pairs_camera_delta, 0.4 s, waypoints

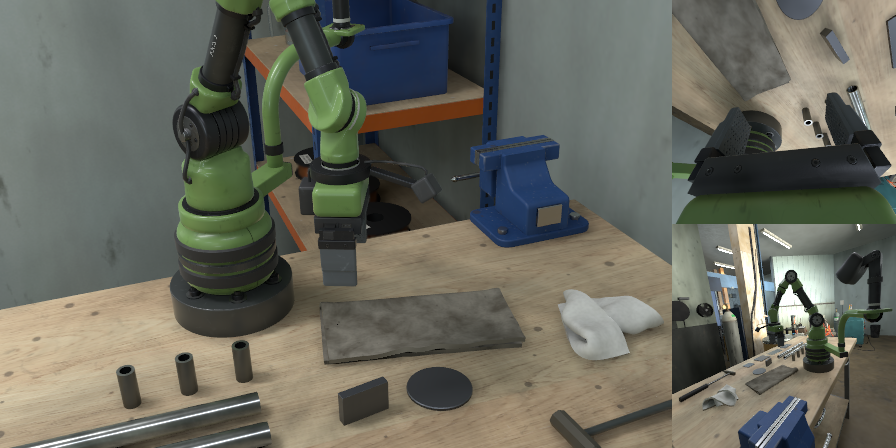R 12 35 915, 6 89 45, -14 45 -88, 94. Camera 602, -5 -89 -45

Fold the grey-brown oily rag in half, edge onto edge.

done
